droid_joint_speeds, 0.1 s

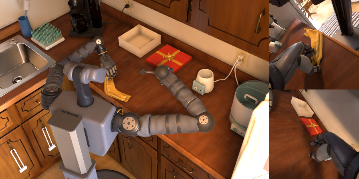R joints 125 74 -97 133 -99 72 -131, 459 -257 172, 15 3 -99, 96 24 15, 25, tips 15 27 125, 21 67 126, 4 67 125, -13 67 122, -28 69 110. L joints 68 33 -55 76 108 -103 -81, 529 138 16, -4 -5 -100, 58 81 -6, 44, tips 15 -16 124, 21 -75 125, 4 -75 125, -13 -75 121, -27 -78 109. Torso joints 632. Camera -739 -687 1381, 63 32 -71, 40 -91 -5

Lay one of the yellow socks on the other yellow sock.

[0.00, 0.00, 0.00, 0.00, 0.00, 0.00, 0.00, 0.73, 0.000, 0.000, 0.000, 0.000, 0.000, 0.000, 0.000, 0.000, 0.000, 0.000, 0.000, 0.000, 0.000, 0.000, 0.000, -0.01, -0.01, 0.00, 0.04, 0.00, 0.02, 0.04, 0.62, 0.000, 0.000, 0.000, 0.000, 0.010, 0.000, 0.000, 0.015, 0.000, 0.000, 0.016, 0.000, 0.000, 0.013, 0.000, 0.000]
